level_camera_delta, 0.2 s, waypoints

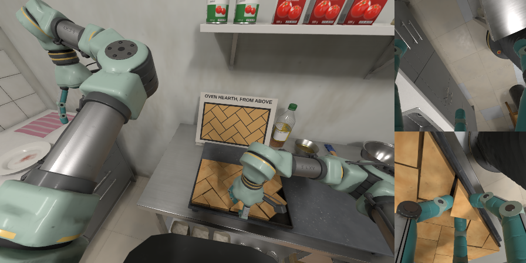R 154 509 223, 0 100 0, -95 0 -30, 23, tips 0 -18 146, 19 11 147, -17 10 147. L -364 248 430, 0 100 0, 99 0 -14, 142, tips 0 82 147, 71 -41 147, -71 -41 147. Base. Camera 627, 0 63 78, 100 0 0

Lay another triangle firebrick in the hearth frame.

R500501501500500500485t500507497i488494495m511496495 L500500500 B500500500
